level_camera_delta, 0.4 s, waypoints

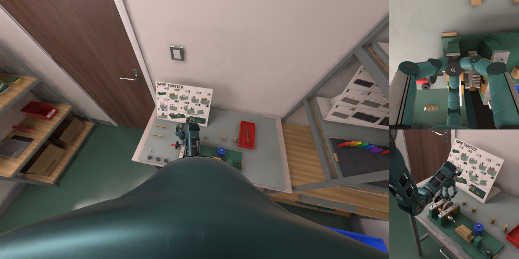R -66 798 378, 0 100 -1, 71 -1 -71, 21, tips 0 -19 151, 16 9 151, -16 9 151. Base. Camera 919, 0 87 50, 100 0 0

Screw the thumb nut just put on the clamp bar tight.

R500498500501551500487t500503499i496497498m505497499 B500500500
